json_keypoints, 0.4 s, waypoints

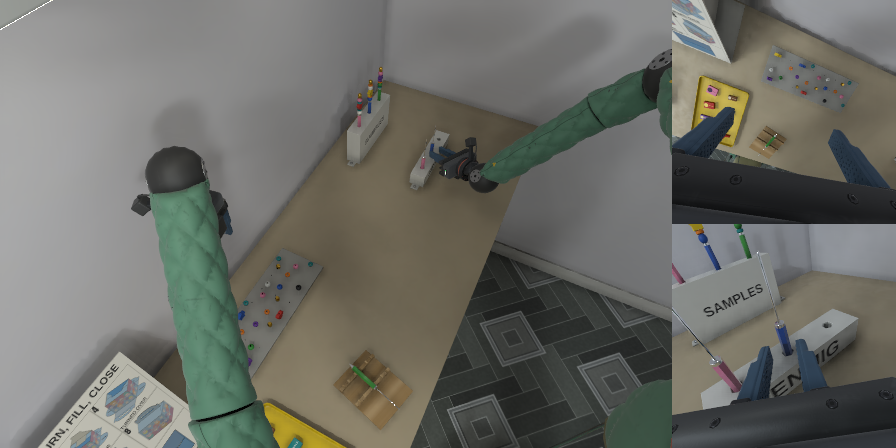R 573 -911 71, 74 -61 -29, -64 -77 -1, 28. L 888 -150 421, 0 0 -100, 0 -100 0, 110. Base. Camera 501 207 1123, 22 -56 -80, -94 -33 -2
{"right": {"points": [484.0, -838.0, 105.9, 587.9, -892.2, 70.7, 557.3, -929.3, 70.4]}, "left": {"points": [888.5, -150.1, 541.3, 888.3, -214.8, 421.1, 888.3, -84.8, 421.5]}, "base": [0.0, 0.0, 0.000]}

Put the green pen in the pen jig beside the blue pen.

{"right": {"points": [483.7, -709.5, 160.7, 559.6, -787.7, 105.2, 517.3, -809.7, 99.1]}, "left": {"points": [888.8, -150.0, 541.1, 888.6, -214.8, 421.0, 888.6, -84.8, 421.2]}, "base": [0.0, -0.1, 0.000]}
